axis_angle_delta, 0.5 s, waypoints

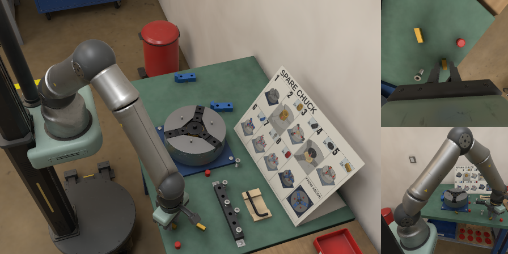R 282 -453 27, 0 0 -100, -81 -59 0, 24. Base. Camera 155 -967 1140, 21 59 -78, 95 -31 1

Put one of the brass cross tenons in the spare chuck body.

position: 0.0 0.0 -0.6; rotation: 0.00 0.03 1.00 0.3; gripper: 0.0
base: 0.0 -0.1 0.0
